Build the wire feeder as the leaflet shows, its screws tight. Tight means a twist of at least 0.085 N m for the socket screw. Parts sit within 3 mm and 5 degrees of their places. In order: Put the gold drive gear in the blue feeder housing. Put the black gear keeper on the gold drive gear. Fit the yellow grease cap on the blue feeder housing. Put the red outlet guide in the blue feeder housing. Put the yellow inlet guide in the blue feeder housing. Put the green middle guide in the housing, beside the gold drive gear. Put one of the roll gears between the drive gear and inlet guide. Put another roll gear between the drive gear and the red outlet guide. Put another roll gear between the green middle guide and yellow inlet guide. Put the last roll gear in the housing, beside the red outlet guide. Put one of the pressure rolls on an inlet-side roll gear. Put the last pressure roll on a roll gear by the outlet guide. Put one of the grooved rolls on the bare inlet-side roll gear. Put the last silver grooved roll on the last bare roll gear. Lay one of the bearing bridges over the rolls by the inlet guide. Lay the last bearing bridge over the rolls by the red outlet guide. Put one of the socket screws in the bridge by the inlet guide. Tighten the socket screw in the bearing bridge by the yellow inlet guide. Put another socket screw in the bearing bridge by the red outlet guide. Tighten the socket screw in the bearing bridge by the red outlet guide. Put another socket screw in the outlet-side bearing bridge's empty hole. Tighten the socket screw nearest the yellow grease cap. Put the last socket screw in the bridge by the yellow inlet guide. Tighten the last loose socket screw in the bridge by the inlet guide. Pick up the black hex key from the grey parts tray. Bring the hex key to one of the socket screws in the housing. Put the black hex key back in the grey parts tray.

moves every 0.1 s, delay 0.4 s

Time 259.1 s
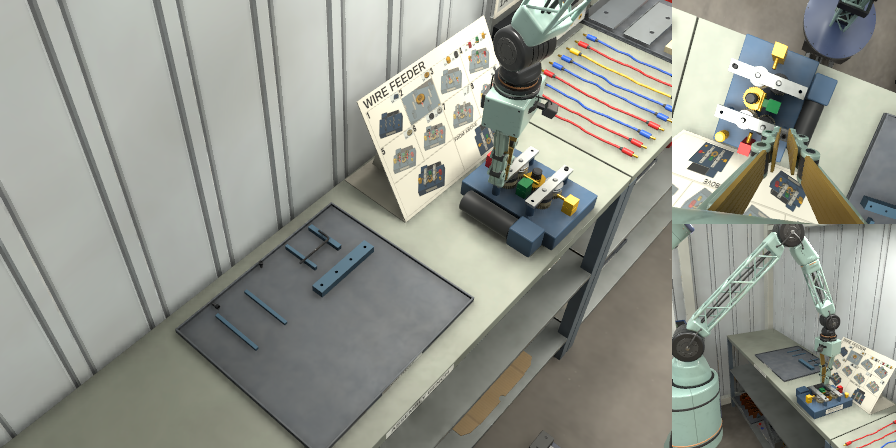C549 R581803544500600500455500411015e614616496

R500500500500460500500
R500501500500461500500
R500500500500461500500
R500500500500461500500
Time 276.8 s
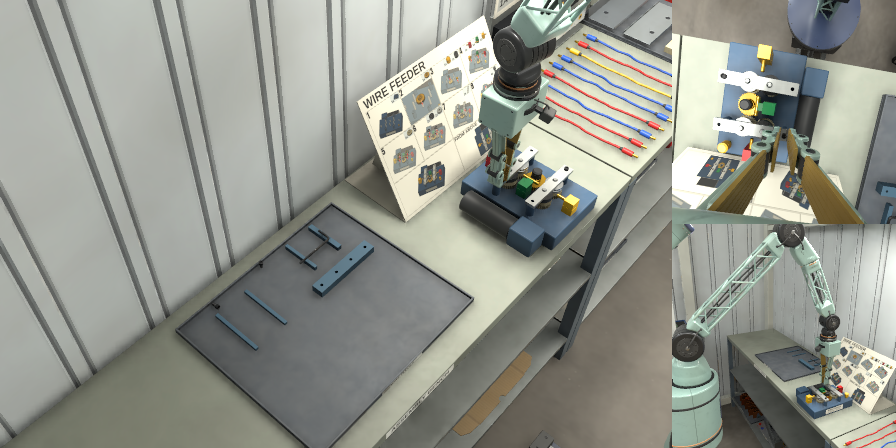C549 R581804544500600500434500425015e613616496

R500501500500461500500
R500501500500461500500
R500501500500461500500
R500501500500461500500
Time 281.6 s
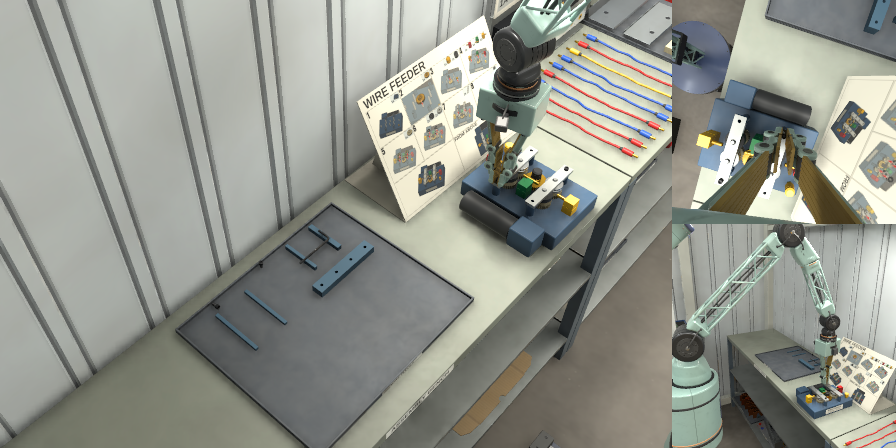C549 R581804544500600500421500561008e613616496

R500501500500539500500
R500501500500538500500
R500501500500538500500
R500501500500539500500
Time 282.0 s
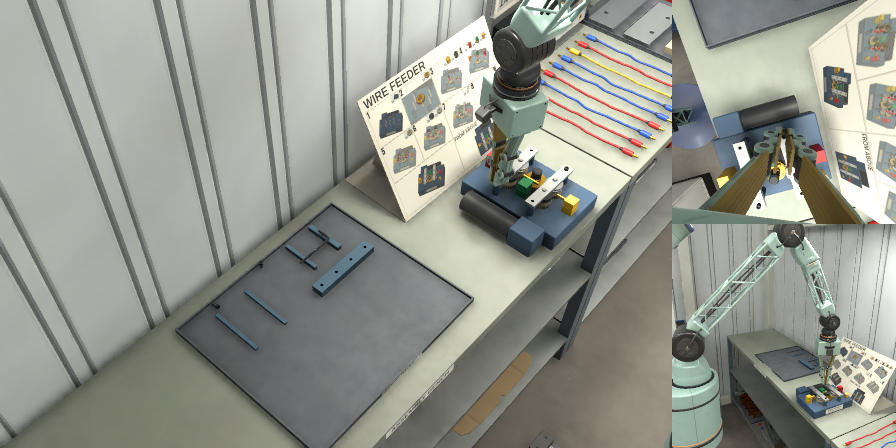C549 R581804544500600500469500595008e613616496

R500501500500539500500
R500501500500539500500
R500501500500539500500
R500501500500538500500
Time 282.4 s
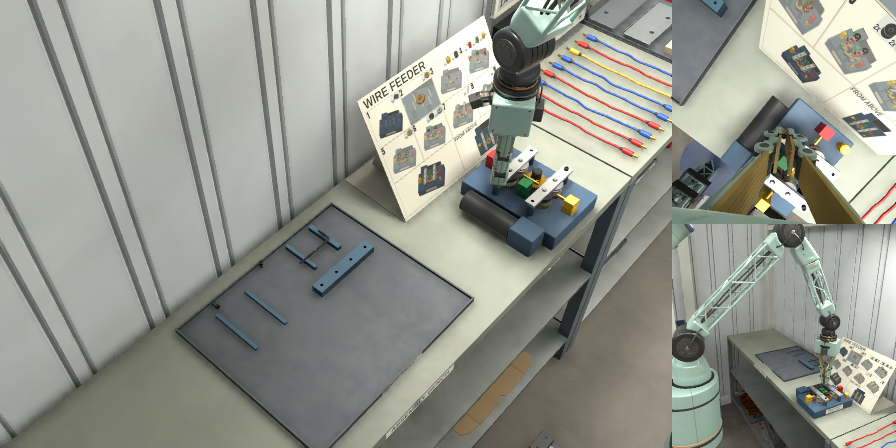C549 R581804544500600500529500596008e613616496

R500501500500538500500
R500501500500539500500
R500501500500539500500
R500501500500539500500
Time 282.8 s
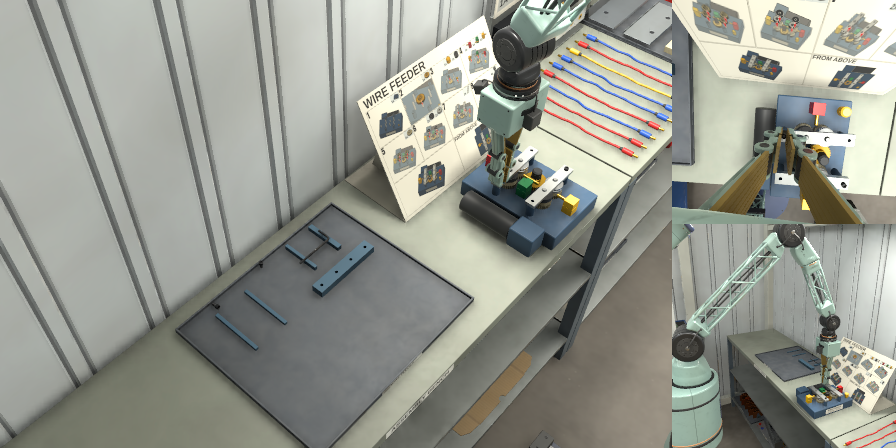C549 R581804544500600500578500563008e613616496

R500501500500539500500
R500501500500539500500
R500500500500540500500
R500500500500541500500
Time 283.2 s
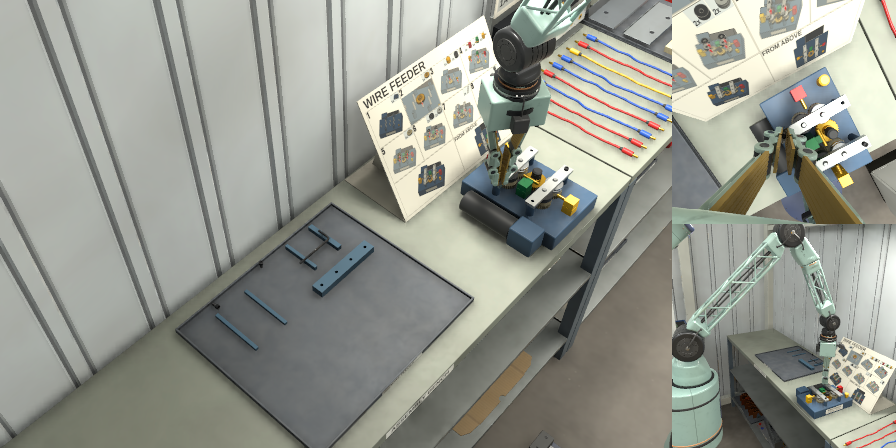C549 R581804544500600500600500508008e613616496

R500500500500541500500
R500500500500541501500
R500500500500541501500
R500500500500541500500
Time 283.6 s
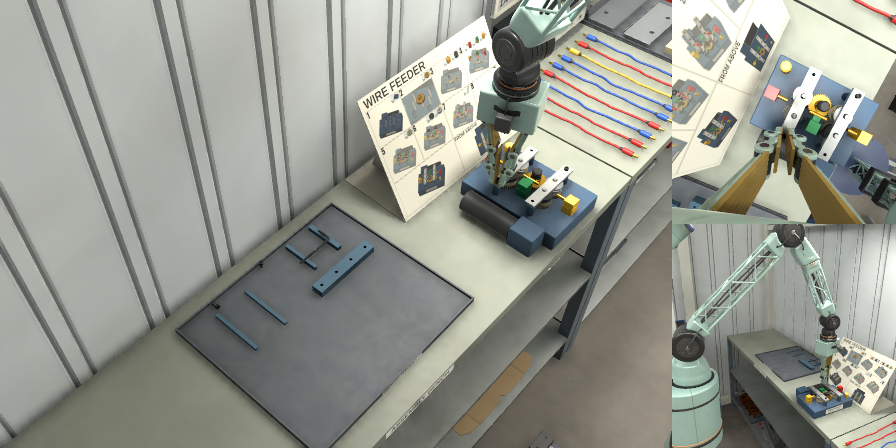C549 R581804544501600500586500449008e613616496

R500500500499541499500
R500500500500540500500
R500501500501539500500
R500501500501538500500
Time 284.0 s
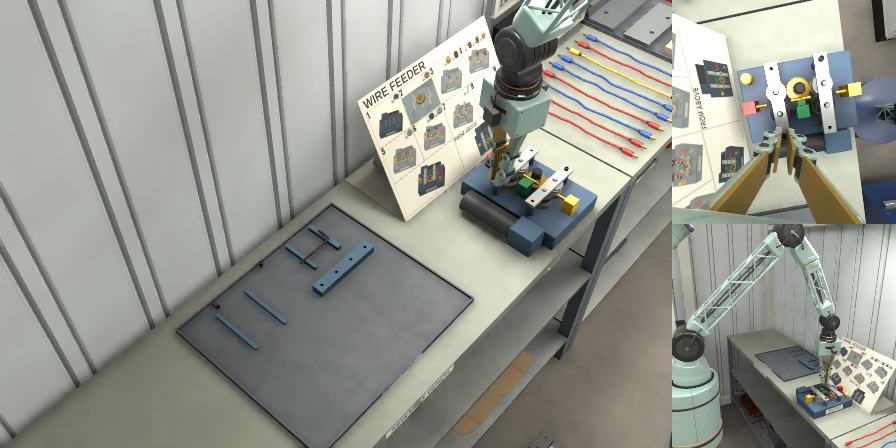C549 R581804544499600500540500408008e614616496

R500501500499527500500
R500501500499511500500
R500501500500503500500
hold
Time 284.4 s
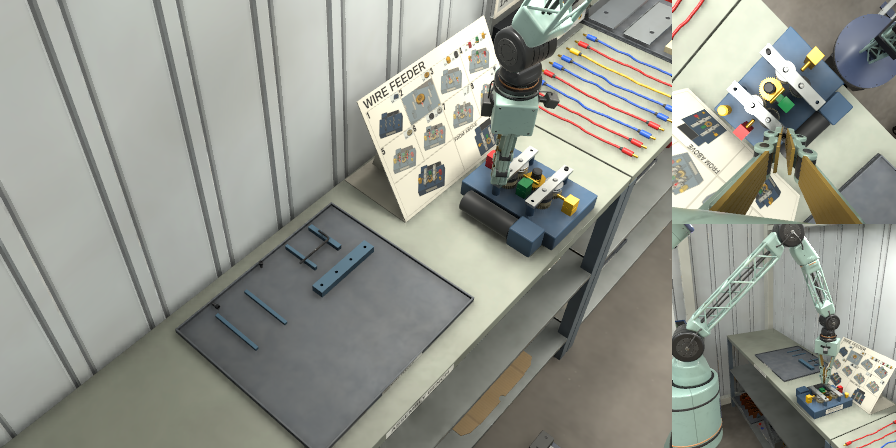C549 R581804544500600501480501402008e614616496

hold
R500501500500500500510
R500501500500500500506
hold
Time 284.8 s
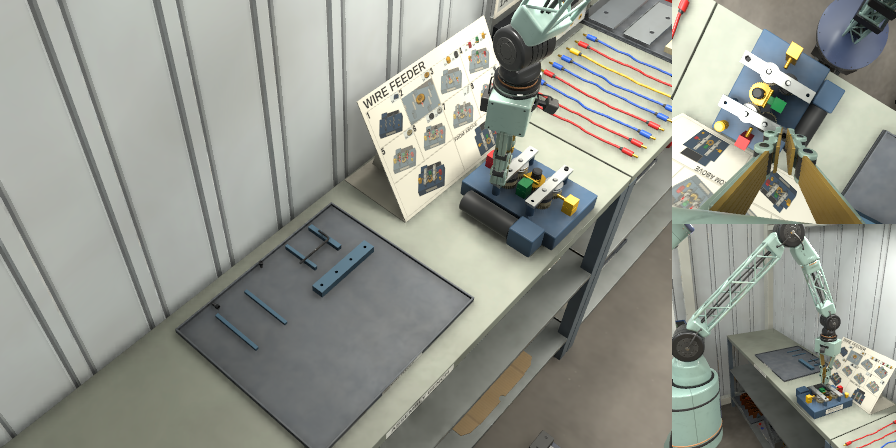C549 R581804544500600500463500407008e614616496

hold
hold
hold
hold
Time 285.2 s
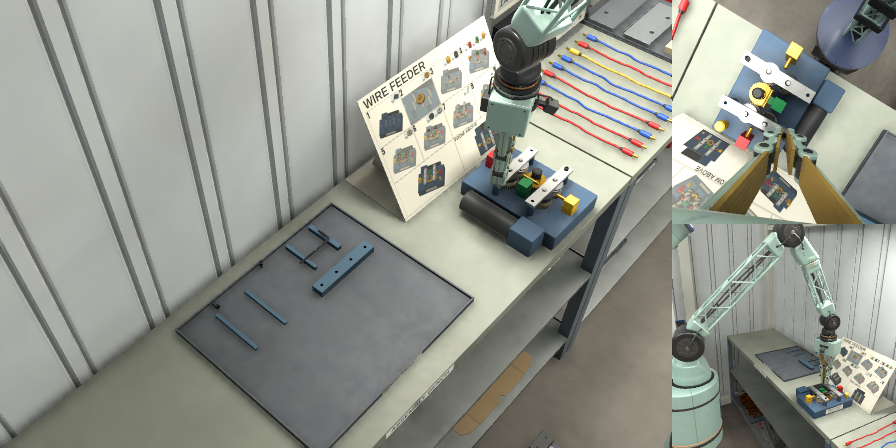C549 R581804544500600500463500407013e614616496

hold
R499490500
R495481498500498500505
R480484491500487500500
R464494485500476500500
R453502481500470500500
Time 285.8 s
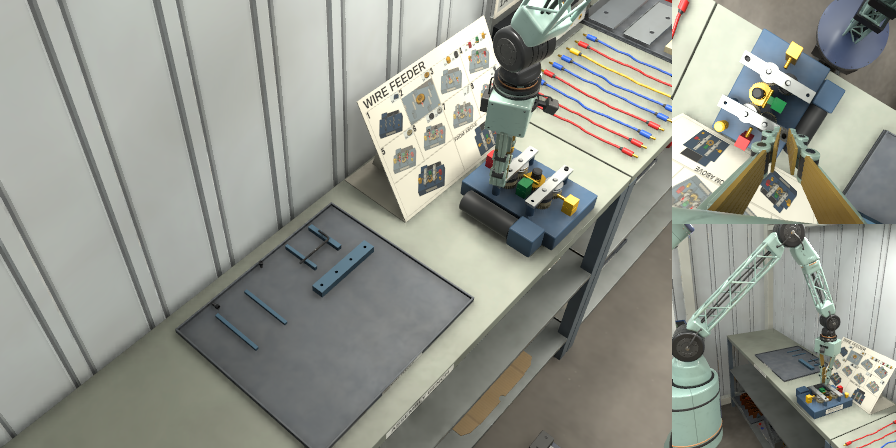C549 R581804544500600500463500407014e614616496

R449503479500467500500
R447505478500466500500
R447505478500467501500
R447506478500467502500
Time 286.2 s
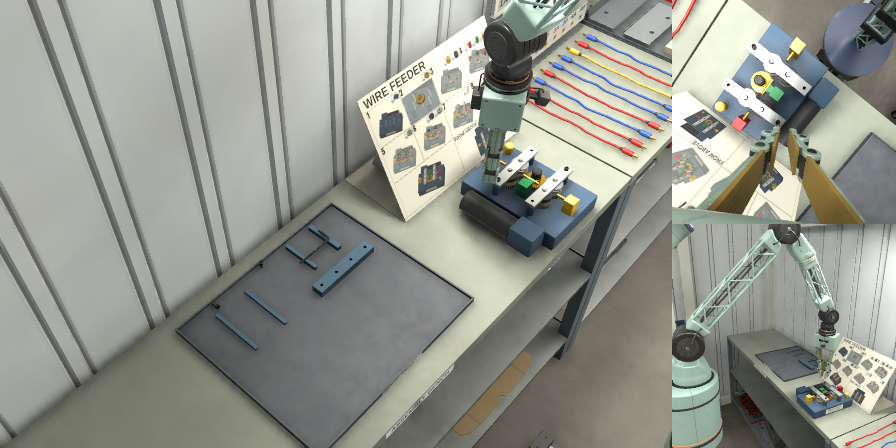C549 R573798540500600500481500402019e611613490

R447506478500466502500
R447505478500466502500
R447505479500467502500
R446505481500467502500
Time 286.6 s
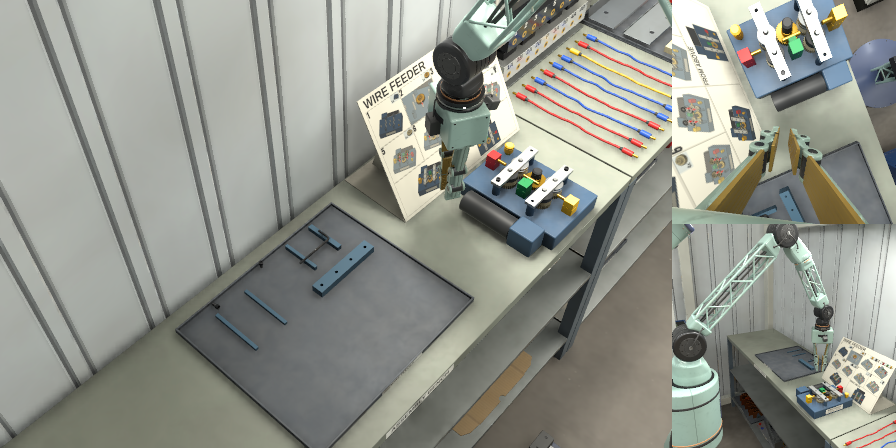C549 R550800530501600501531500405019e596617483

R445506482500467502500
R445506483500467502500
R445505485500466502500
R445505486500466502500
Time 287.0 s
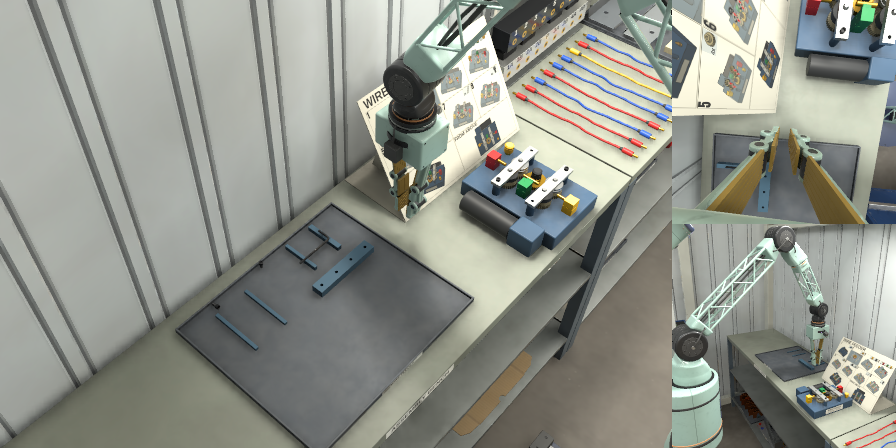C549 R527802521501600501574500433019e582623476

R444506486500467502500
R444506486501467502500
R444506486501467502500
R444506486501467502500
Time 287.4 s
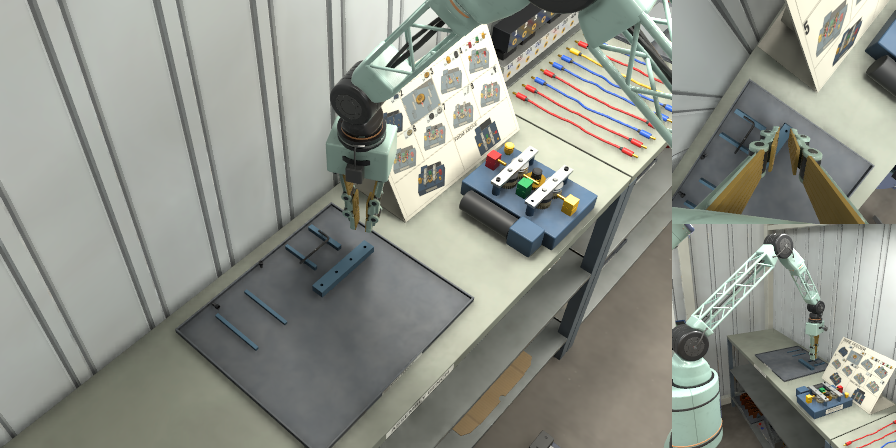C549 R503804513500600502598500479019e569631470

R446506487501468502500
R452506489501471502500
R461507491501476502500
R475512495500485503500
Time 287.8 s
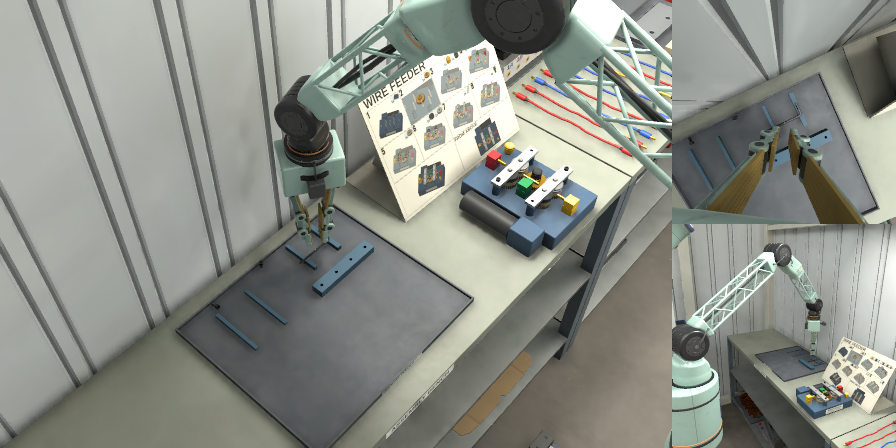C549 R479806506500600502595499530019e557643464

R487515498500493503500
R495512501
R499507501
hold
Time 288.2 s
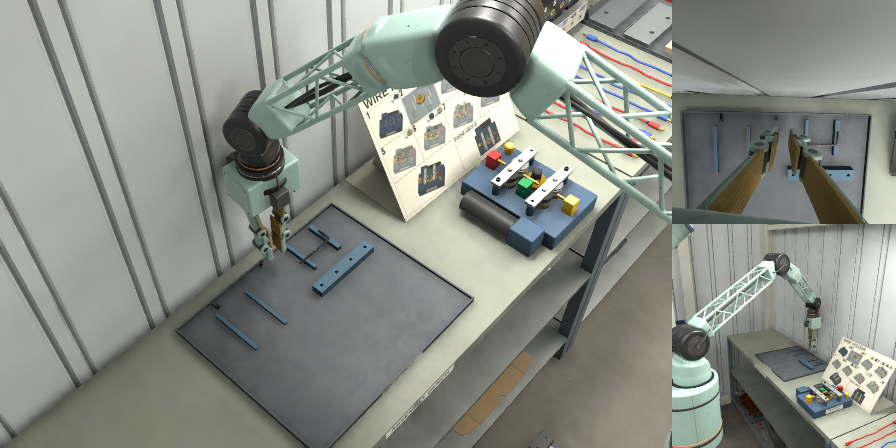C549 R458809500500600503573498568019e546655459

R500501500500500501500
R500501500
hold
hold
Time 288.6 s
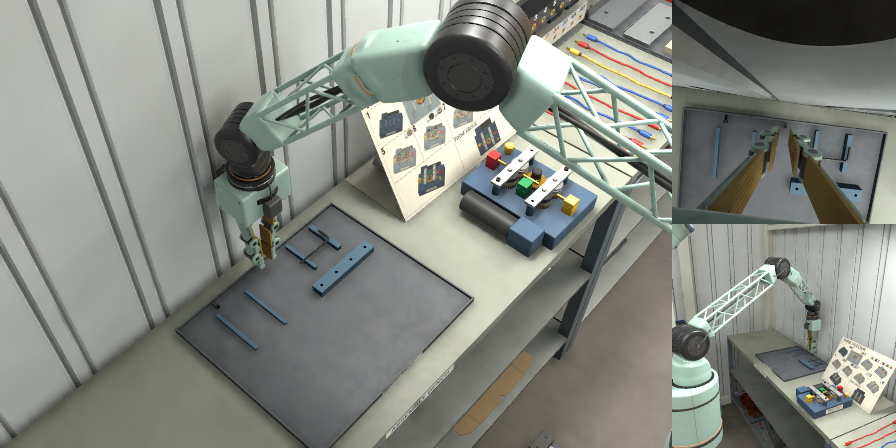C549 R455814499499600502569499573019e543660459

hold
R500508500
R501515501
R501516501
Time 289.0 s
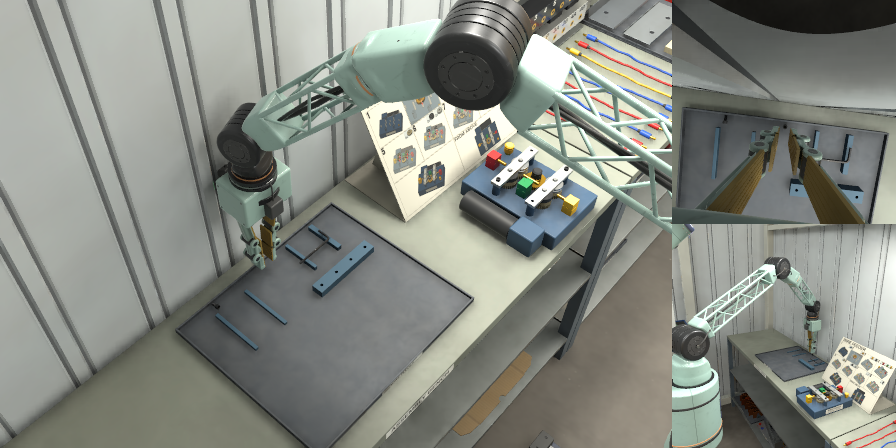C549 R455814499498600502569500573019e544659460

R500511500
R499507500
R500504500
hold
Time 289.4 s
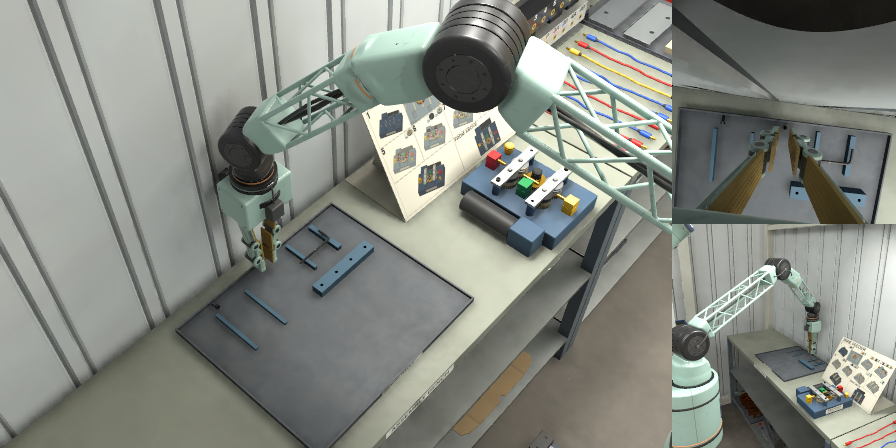C549 R455818500498600502569500573019e543661460

R500500500500500500481
hold
R500500500
hold
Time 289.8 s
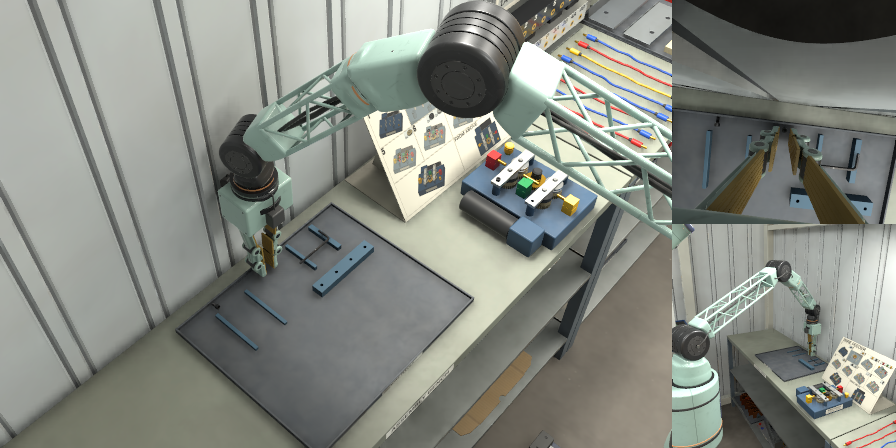C549 R455821500498600502569500573019e542664461

hold
hold
R501489500
R505480501500498500500
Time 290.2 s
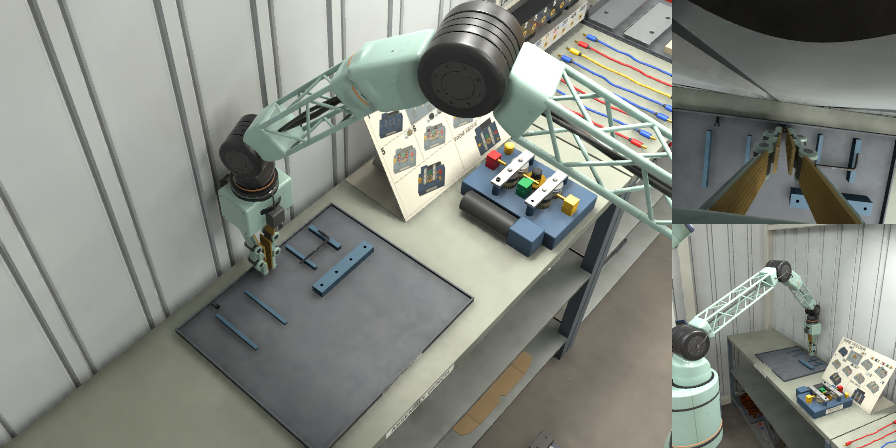C549 R455821500498600502569500573009e542664461

R520477508500491500500
R535484516500483499500
R546488521500478499500
R551491524500476498500
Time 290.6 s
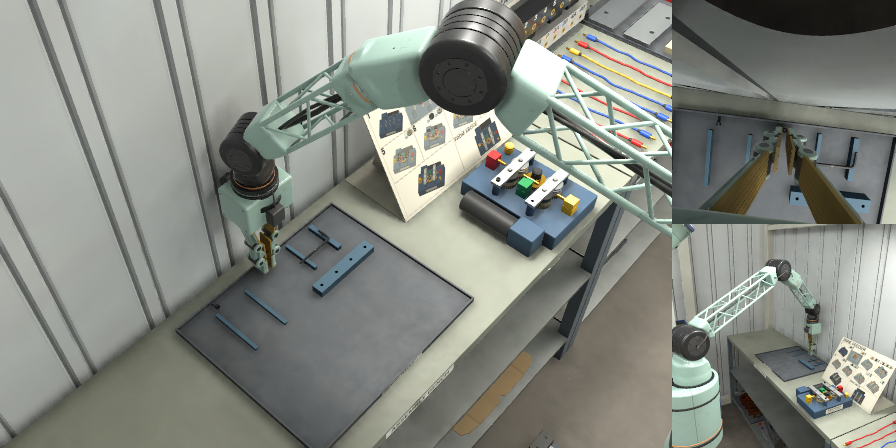C549 R455820500498600502569500573008e542662460

R553494524500475497500
R553494524499475497500
R552493524500475497500
R552493525500475497500
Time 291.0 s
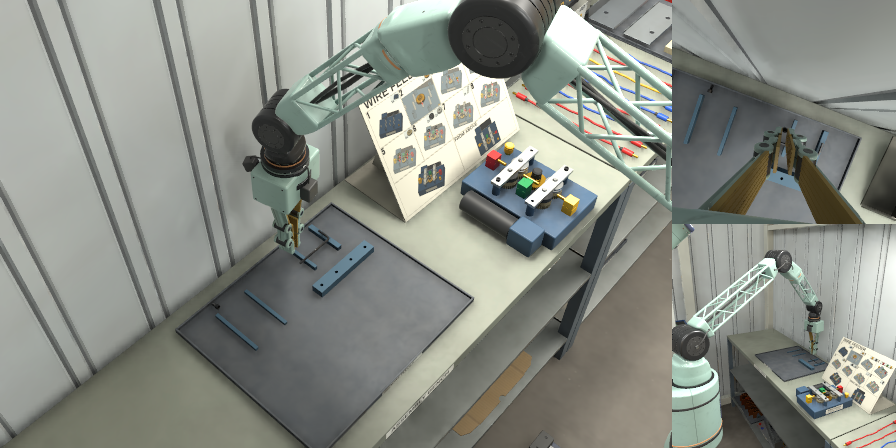C549 R471811507496600503546499589008e551650464

R553493524500475497500
R553493524500475497500
R553493524500475497500
R552493524501475497500
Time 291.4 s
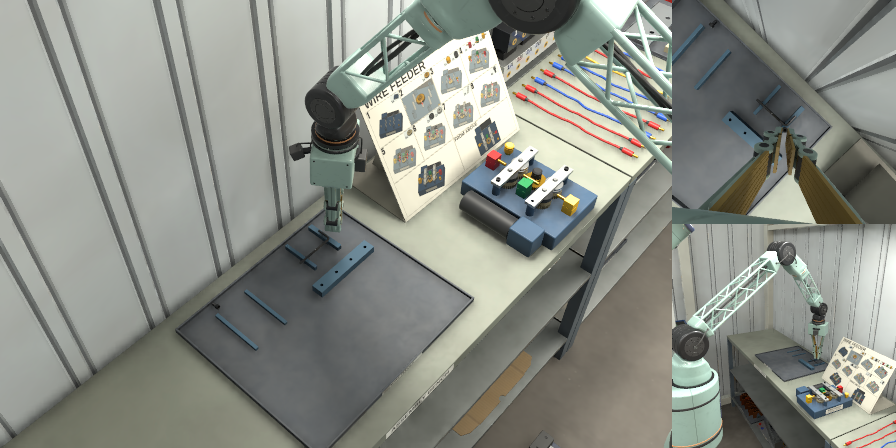C549 R494809518496600502508498600008e564639472

R552494524501475497500
R552493524500475498500
R553493525500475498500
R553493525500475498500
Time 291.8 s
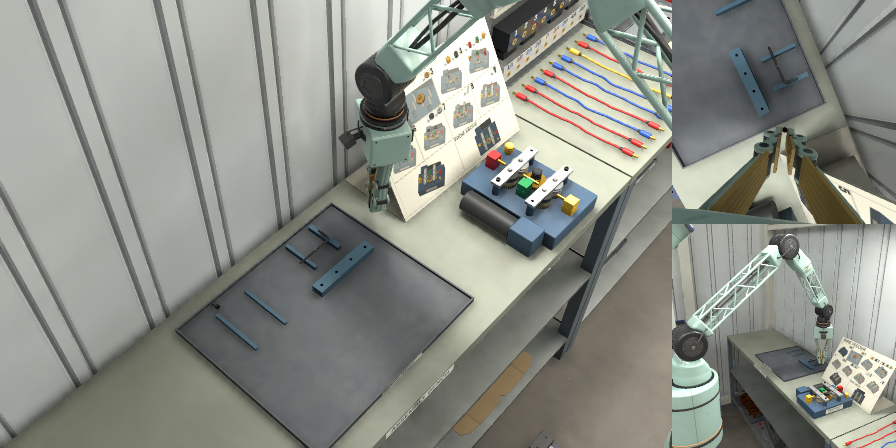C549 R517805529497600501470498595008e577631480

R552493524500476497500
R552494524501476497500
R552494525501475498500
R553493525500475498500
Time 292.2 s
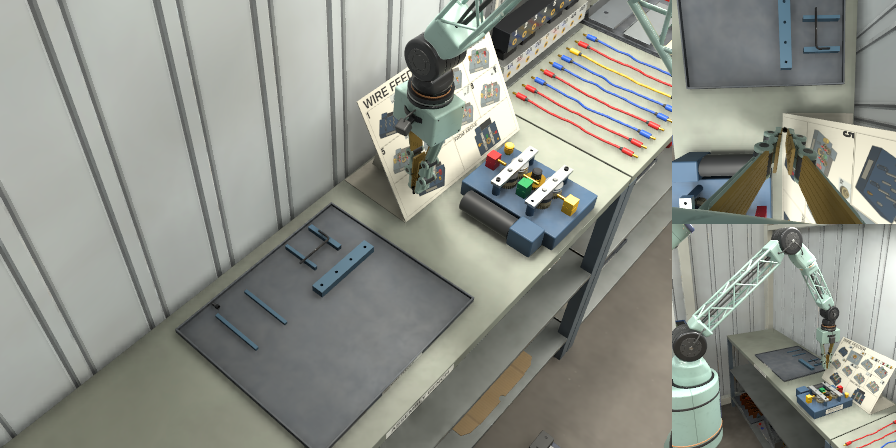C549 R537803539497600501439497579008e591624488

R552493525500475498500
R552494524500475498500
R552493524501475498500
R552493524501476498500
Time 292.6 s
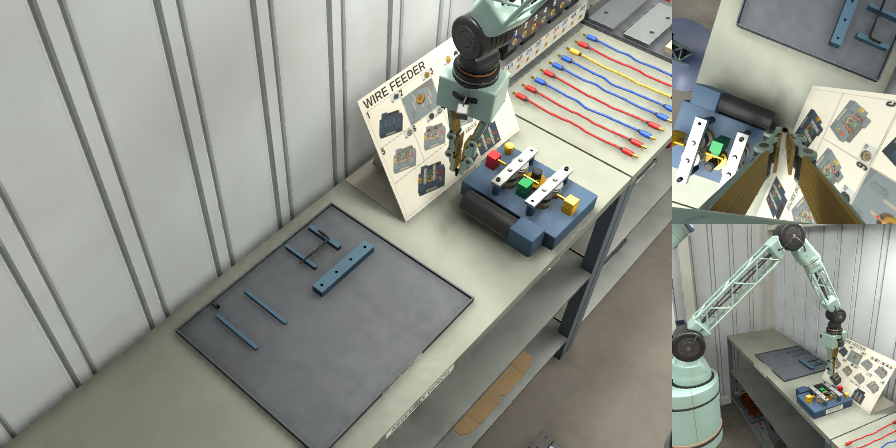C549 R563799551498600501411498546008e605620494

R548494522501477498500
R542497520500480498500
R529504514500486498500
R517511508501492498500
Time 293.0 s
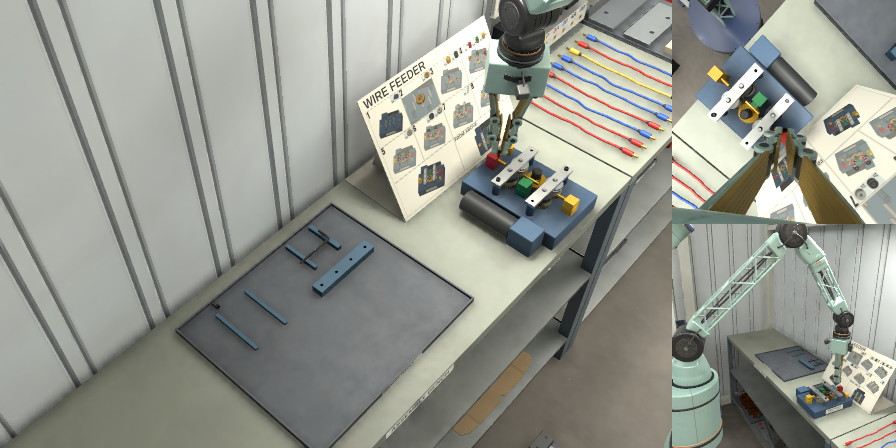C549 R586796562498600500400498509008e620617501

R507512504
R501508501
R499503500500500499500
hold
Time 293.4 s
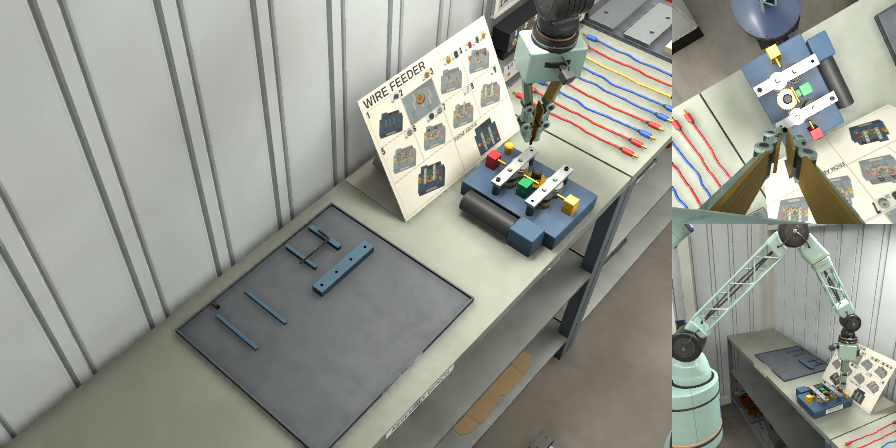C549 R602796570498600499402498482008e631616506

hold
hold
R500502500
R500504500
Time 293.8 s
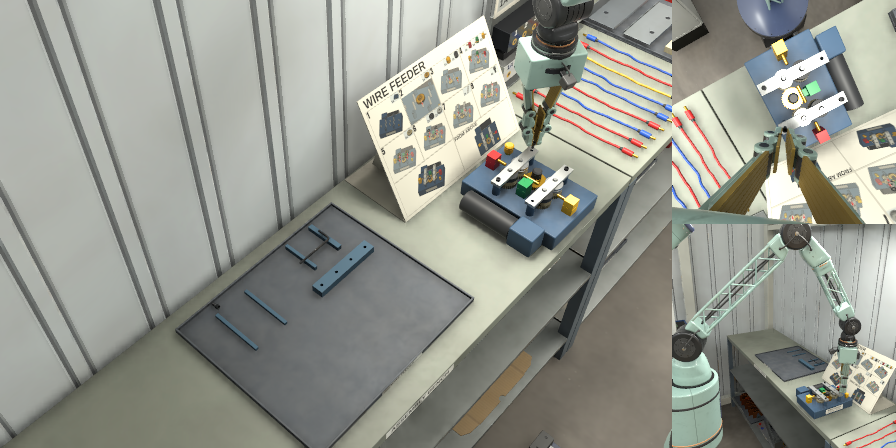C549 R603799570500600500402500481008e631618508

R500505500
R500505500
R500505500
R500505500
R500504500
